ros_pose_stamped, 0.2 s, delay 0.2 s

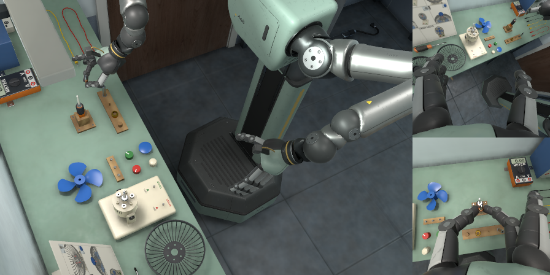R 615 -202 1027, 66 -15 -74, -16 -98 6, 5, tips 0 -13 144, 23 87 141, 0 10 146, -23 87 142. L 430 359 1201, 47 -49 -73, -57 -80 18, 126, tips 0 76 145, 23 -74 147, 0 -74 147, -23 -74 147. Base. Camera 908 705 2250, -36 -37 -86, -83 55 11
right_pose: {position: {x: 0.6151, y: -0.2015, z: 1.0266}, orientation: {x: 0.930, y: -0.066, z: 0.357, w: 0.056}}
right_gripper: {position: 0.0049}
right_thumb: {thumb_x: 0.0000, thumb_y: -0.0126, thumb_z: 0.1441}
right_index: {index_x: 0.0230, index_y: 0.0874, index_z: 0.1410}
right_middle: {middle_x: 0.0000, middle_y: 0.0100, middle_z: 0.1461}
right_ring: {ring_x: -0.0230, ring_y: 0.0866, ring_z: 0.1416}
left_pose: {position: {x: 0.4302, y: 0.3594, z: 1.2006}, orientation: {x: 0.896, y: -0.252, z: 0.315, w: 0.188}}
left_gripper: {position: 0.1261}
left_thumb: {thumb_x: 0.0000, thumb_y: 0.0758, thumb_z: 0.1449}
left_index: {index_x: 0.0230, index_y: -0.0741, index_z: 0.1465}
left_middle: {middle_x: 0.0000, middle_y: -0.0741, middle_z: 0.1465}
left_ring: {ring_x: -0.0230, ring_y: -0.0741, ring_z: 0.1465}
base: {forward: 0.0000, left: 0.0000, turn_left: 0.000}

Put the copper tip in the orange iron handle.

right_pose: {position: {x: 0.6229, y: -0.2002, z: 1.0128}, orientation: {x: 0.930, y: -0.063, z: 0.358, w: 0.054}}
right_gripper: {position: 0.0000}
right_thumb: {thumb_x: 0.0000, thumb_y: -0.0058, thumb_z: 0.1413}
right_index: {index_x: 0.0230, index_y: 0.0873, index_z: 0.1411}
right_middle: {middle_x: 0.0000, middle_y: -0.0012, middle_z: 0.1416}
right_ring: {ring_x: -0.0230, ring_y: 0.0890, ring_z: 0.1400}
left_pose: {position: {x: 0.4307, y: 0.3592, z: 1.2007}, orientation: {x: 0.896, y: -0.252, z: 0.315, w: 0.187}}
base: {forward: 0.0001, left: -0.0002, turn_left: 0.000}
